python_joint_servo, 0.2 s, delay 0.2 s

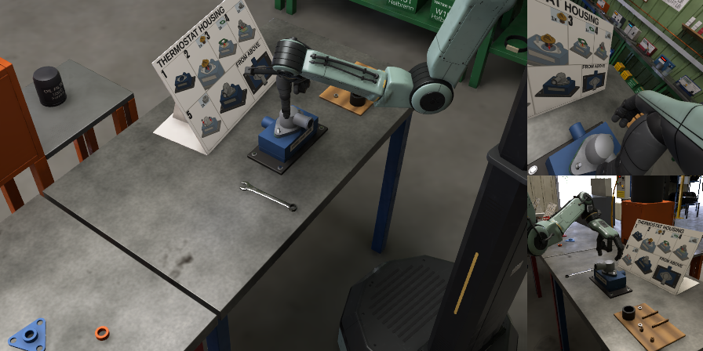R joints -48 9 102 -40 -113 83, 459 234 159, -1 -2 -100, 63 -78 1, 80, tips 19 7 148, 31 105 150, 8 106 149, -13 48 80. Torso joints 844. Camera -530 1148 1276, 53 -44 -72, -65 -76 -1
arm.servo_j([-0.838, 0.155, 1.780, -0.705, -1.967, 1.452])
arm.gripper.move(0.080)
arm.move_thumb(0.019, 0.007, 0.148)
arm.move_index(0.031, 0.105, 0.150)
arm.move_middle(0.008, 0.106, 0.149)
arm.move_ring(-0.013, 0.048, 0.080)
torso.move(0.844)

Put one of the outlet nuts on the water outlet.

arm.servo_j([-0.839, 0.162, 1.792, -0.712, -1.986, 1.436])
arm.move_thumb(0.019, 0.006, 0.148)
arm.move_index(0.030, 0.107, 0.150)
arm.move_middle(0.008, 0.103, 0.149)
